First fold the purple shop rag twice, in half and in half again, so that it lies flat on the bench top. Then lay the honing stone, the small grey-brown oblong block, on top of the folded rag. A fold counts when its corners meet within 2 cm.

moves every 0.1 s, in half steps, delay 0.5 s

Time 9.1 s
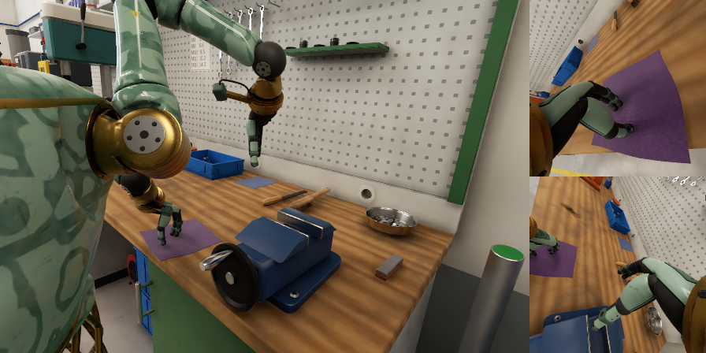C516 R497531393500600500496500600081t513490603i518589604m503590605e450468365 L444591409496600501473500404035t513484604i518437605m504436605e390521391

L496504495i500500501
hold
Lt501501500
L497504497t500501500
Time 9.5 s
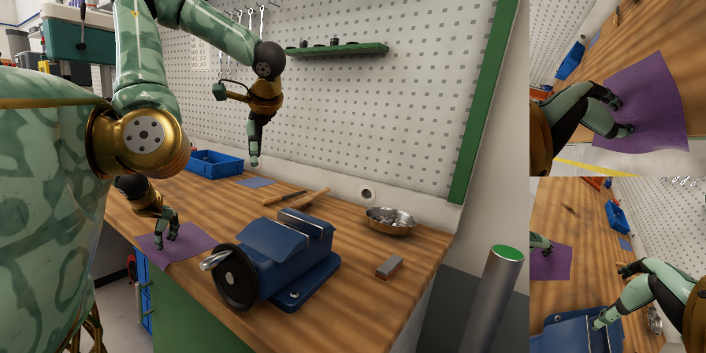C516 R496531393500600500496500600081t513490603i518589604m503590605e450468365 L444591407497600501476500403035t512485604i518437605m504436605e390522391

hold
Li500500499
hold
L495494497500502500500
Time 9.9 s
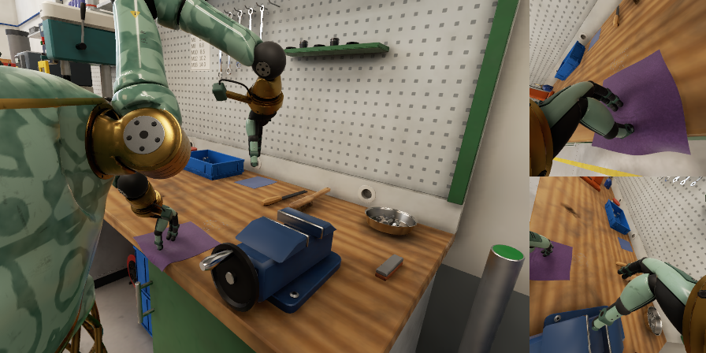C516 R496531393500600500496500600081t513490603i518589604m503590605e450468365 L444591407497600501476500403036t513485604i518437606m504436605e390522391

L492478497503504497500t500499500
L482476497512508492500
L473484497522512489500
L468492496527514485500
L468494496527516485500
L469496498527516485500
L469496498527516485500
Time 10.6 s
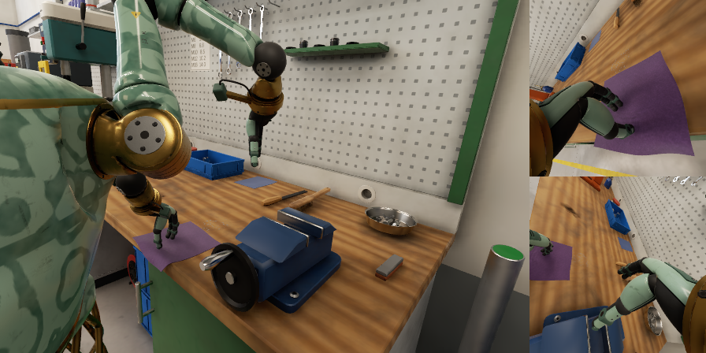C516 R497531393500600500496500600081t513490603i518589604m503590605e450468365 L444588407498600503474503404036t513485604i518437605m504436605e387519392

L469496498527518485500
L469496498528518483500
L469496498528516483500
L469496498527516485500e469524498
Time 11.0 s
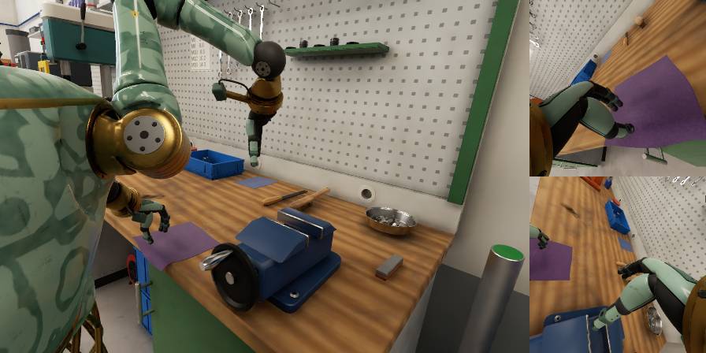C516 R496531393500600500496500600081t513490603i518589604m503590605e450468365 L437586407511597523464525410035t513485604i518437605m504436605e380519393

L469498498528516486500e465522499
L469498498529516485500
L473504500527514485500
L477514498524512485500
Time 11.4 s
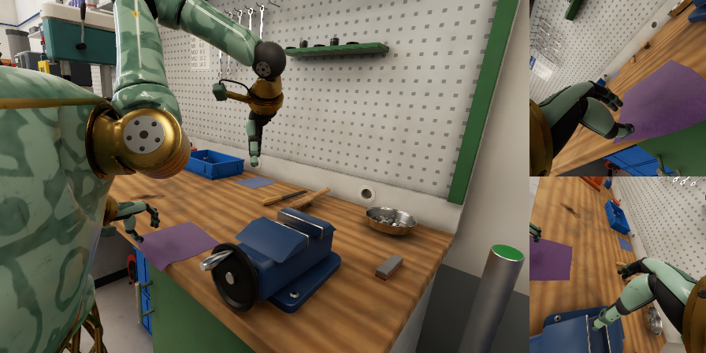C516 R497531393500600500496500600081t513490603i518589604m503590605e450468365 L431585408526588540458548423035t513485604i518437605m504436605e373522394

L485526498521508484500
L495536497518504487500
L502538499513502491500
L505532503509500492500
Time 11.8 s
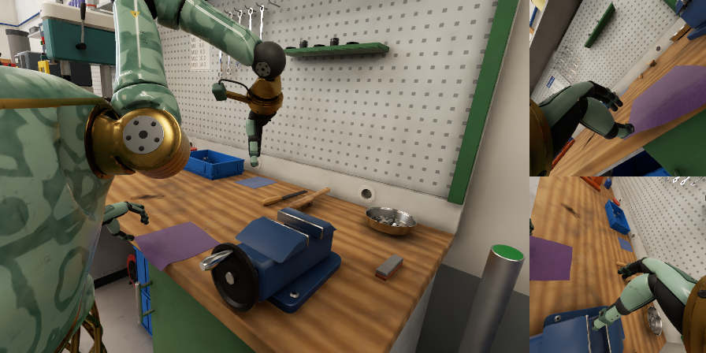C516 R496531393500600500496500600081t513490603i518589604m503590605e451468365 L425584408541574553456567440035t513485604i518437605m504436605e367528393

L511520509
L513508515t500499500i500501500m500501500
L509500511t500498500m500500501
L501496502t500494499i500503500m500501500
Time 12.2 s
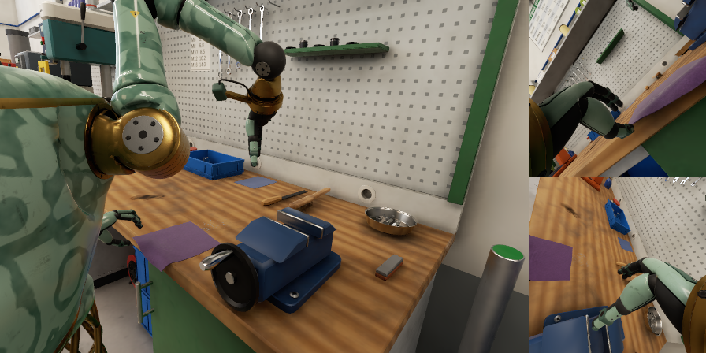C516 R496531393500600500496500600081t513490603i518589604m503590605e451468365 L423590409551561561461579454035t513485604i518437605m504436605e367539390

L496494495t500496500i500504500m500504500
Lt500496500m500505500
L496496495502500499500t500497500i500504500m500505500
L496496495t500497500i500504500m500505500
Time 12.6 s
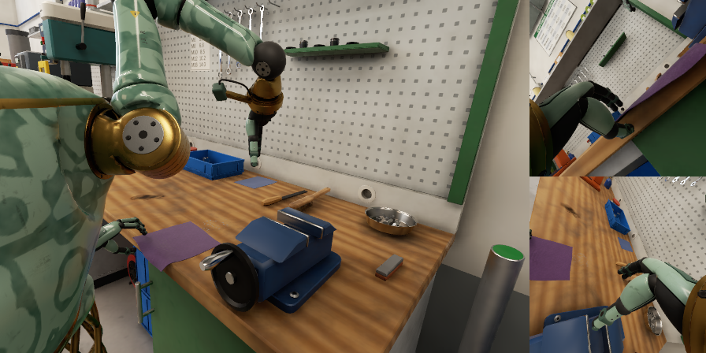C516 R497531393500600500496500600081t513490603i518589604m503590605e451468365 L426593411553558563463582456035t513484604i518437605m504436605e369542389

L496498495t500497500m500505500
Lt500497500i500503500m500504500
L497500497t499500500i500501500m499500500
Lt500495499i500503499m500501499
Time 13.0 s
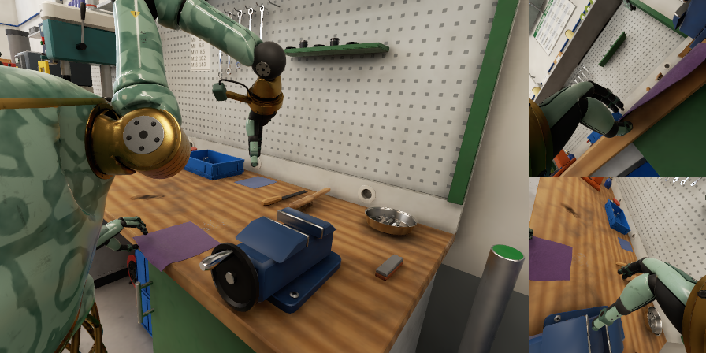C516 R496531393500600500496500600081t513490603i518589604m503590605e451468365 L426593411553558563463582456026t513480604i518441605m504440605e369541389

Lt500501500i500499500m499500500
Lt500497500i500501500m500502500
Lt500494498i500504499m500503499
Lt501490497i500507498m501504498
